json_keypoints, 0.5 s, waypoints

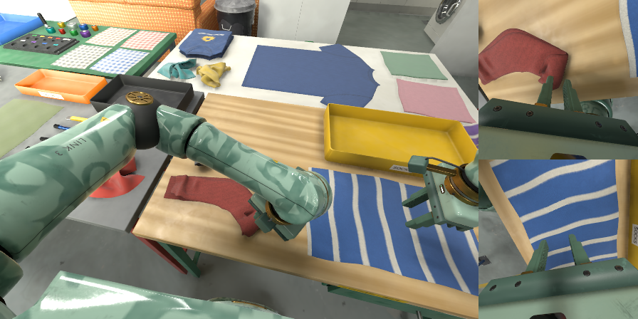R 377 -334 972, 5 7 -100, 99 -12 4, 40. L 328 -10 916, 16 22 -96, -55 -79 -27, 20. Base. Head 10 52. Camera 127 13 1405, 61 11 -79, 17 -99 0
{"right": {"points": [370.6, -342.3, 1091.4, 346.9, -330.0, 970.7, 406.4, -337.4, 973.2]}, "left": {"points": [309.0, -37.1, 1031.5, 317.1, -26.0, 910.6, 339.0, 5.4, 921.5]}, "base": [0.0, 0.0, 0.000], "head": [0.173, 0.907]}

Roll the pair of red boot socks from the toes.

{"left": {"points": [313.1, -36.9, 988.3, 319.9, -27.9, 865.9, 349.2, 14.1, 882.4]}, "base": [-0.1, 0.0, 0.000]}
